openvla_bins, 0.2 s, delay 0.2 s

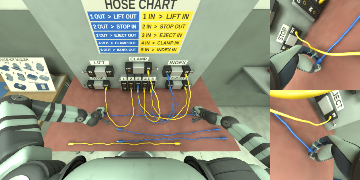R 447 181 734, 14 59 79, 6 -80 59, 9, tips 12 28 104, 21 49 105, 5 50 106, -9 36 47. L -241 187 746, -8 56 82, -1 83 -56, 19, tips 9 -24 104, 20 -55 105, 5 -56 105, -8 -34 56. Base. Head 0 54. Camera 1547, 0 -58 -81

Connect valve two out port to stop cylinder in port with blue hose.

128 128 128 128 128 128 1 128 128 128 128 128 128 128 128 128 128 128 128 128 128 129 125 128 130 6 126 124 127 128 131 128 128 131 128 128 128 128 128 128 128 128 128
